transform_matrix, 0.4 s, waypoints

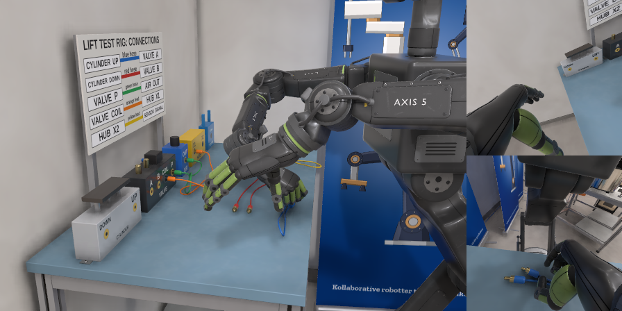R 303 -84 29, -20 -38 -90, -89 47 0, 9, tips 18 29 106, 18 64 108, 6 43 74, -10 40 66, -21 39 59. L 434 341 204, 13 -21 -97, -99 0 -14, 96, tips 15 12 123, 21 -106 124, 4 -106 125, -13 -107 122, -28 -104 102. Base. Camera 449 1017 487, 1 -96 -29, -100 -1 0
right matrix: -0.420 -0.885 -0.200 0.303 -0.801 0.465 -0.377 -0.084 0.427 0.002 -0.904 0.029; gripper: 0.009; thumb: 0.018 0.029 0.106; index: 0.018 0.064 0.108; middle: 0.006 0.043 0.074; ring: -0.010 0.040 0.066; little: -0.021 0.039 0.059
left matrix: -0.029 -0.991 0.134 0.434 -0.979 0.000 -0.206 0.341 0.204 -0.137 -0.969 0.204; gripper: 0.096; thumb: 0.015 0.012 0.123; index: 0.021 -0.106 0.124; middle: 0.004 -0.106 0.125; ring: -0.013 -0.107 0.122; little: -0.028 -0.104 0.102
base: 0.000 0.000 0.000

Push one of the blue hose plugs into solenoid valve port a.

right matrix: -0.421 -0.885 -0.198 0.293 -0.801 0.466 -0.375 -0.094 0.424 0.001 -0.905 0.015; thumb: 0.017 0.029 0.106; index: 0.017 0.065 0.107; middle: 0.006 0.043 0.075; ring: -0.010 0.040 0.067
left matrix: -0.029 -0.991 0.134 0.434 -0.978 0.000 -0.206 0.341 0.204 -0.137 -0.969 0.204
